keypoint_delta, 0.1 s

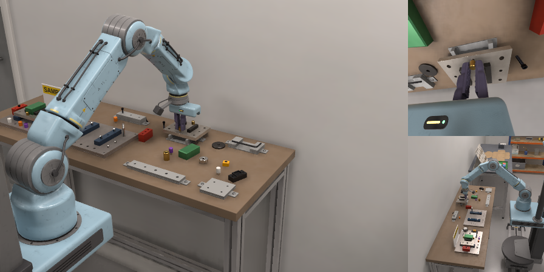R -88 689 1507, 0 100 -1, -86 0 51, 10. Base. Camera 743, 0 43 90, 100 0 0

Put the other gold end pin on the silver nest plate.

R500501500492500505508500495
